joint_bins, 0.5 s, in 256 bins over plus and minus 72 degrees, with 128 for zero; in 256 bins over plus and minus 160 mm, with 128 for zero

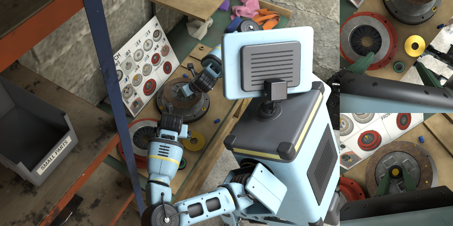R joints 145 20 -100 112 -105 93 -69, 527 -72 118, 53 -19 -83, -34 -94 0, 31. L joints 151 59 -92 126 112 -79 5, 423 190 172, 15 -30 -94, -89 -45 0, 110. Torso joints 307. Base. Camera 89 724 1237, 31 -48 -82, -84 -55 0

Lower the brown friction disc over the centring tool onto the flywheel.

123 128 124 130 122 126 132 1 128 128 128 128 128 128 128 255 128 128 128 128
